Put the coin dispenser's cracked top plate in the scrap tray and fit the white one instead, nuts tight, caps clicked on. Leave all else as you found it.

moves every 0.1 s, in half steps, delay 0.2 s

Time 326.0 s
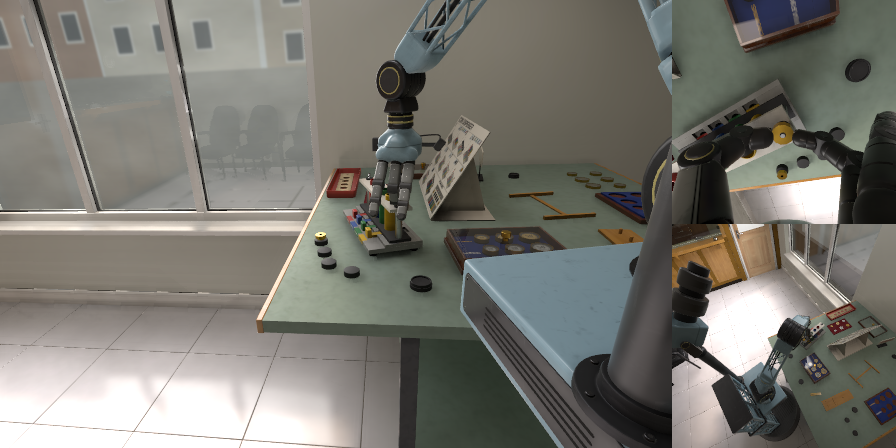C522 R535576470500600499463500407022t500475658i530620661m500520661r470624657e591429406

R502500501500574500500i500501499r500494505
R499500502500590500500i500499501m500494498r500498502
R498500503500594500500t500505498i500498501m500493497r500499500
R499502502500592500500i500499501m500492497
R501500503500592500500t500505498i500499501r500501499
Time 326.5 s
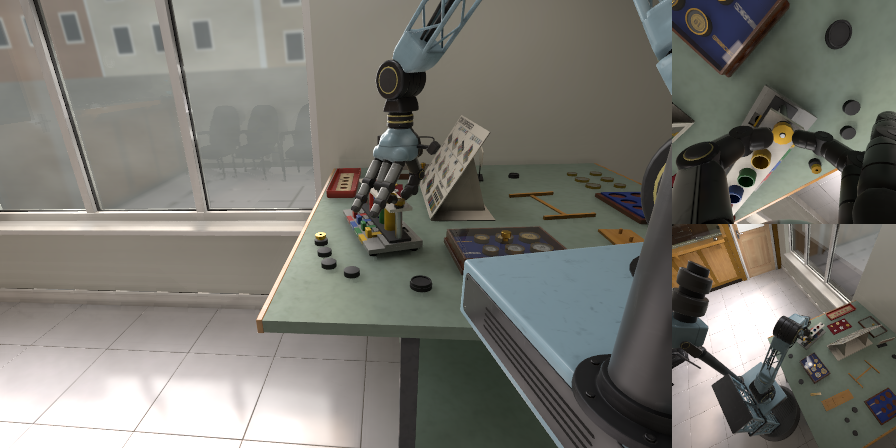C522 R535576471500600499414499449021t500475658i530619662m500520660r470617663e585427403

R502500501500592500500t500506497i500496503m500491496
R501502503501592498500i500498502m500490496r500503498
R500502500501592498500t500507497i500499501m500489495
R500502500500586500500i500498501m500488495r500502499
R502502501500554500500t500508496i500498501m500487494
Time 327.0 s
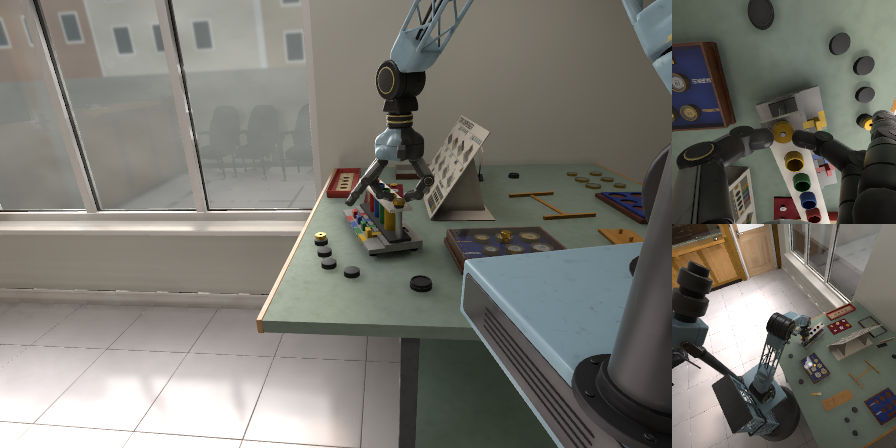C522 R535576471500600500406500534022t500475658i530617664m500520660r470616664e576426399

hold
Rt500509496i500495503m500486494r500499501
Rt500510495i500493505m500485493
Rt500507497i500495503m500489495
Rt500502499i500502499m500496499
